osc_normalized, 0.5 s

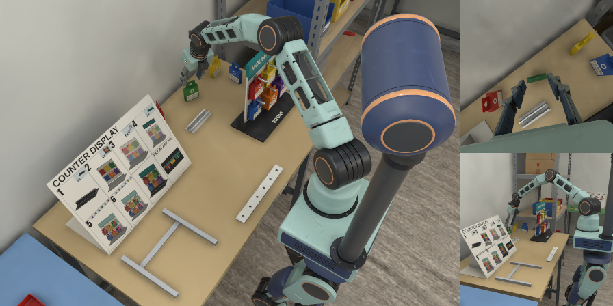R 708 -265 941, 34 -14 -93, -38 -93 0, 56. Base. Camera -75 672 2018, 34 -52 -79, -84 -55 0

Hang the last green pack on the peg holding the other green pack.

[0.035, -0.013, -0.166, 0.000, 0.000, 0.000, 0.19, 0.000, 0.000, 0.000]
